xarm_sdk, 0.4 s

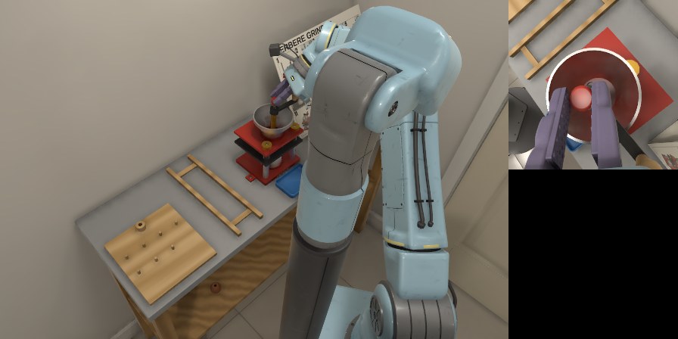R 578 331 1052, -31 64 -70, 90 44 0, 19. Base. Camera -264 200 1705, 65 15 -74, 22 -98 0
arm.set_servo_cartesian([578.2, 331.5, 1052.4, -179.9, -45.3, 115.9])
arm.set_gripper_position(220)
base.move(0.0, 0.0, 0.0)

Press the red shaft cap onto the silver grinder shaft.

arm.set_servo_cartesian([578.6, 331.8, 1049.2, -180.0, -45.2, 115.9])
arm.set_gripper_position(0)
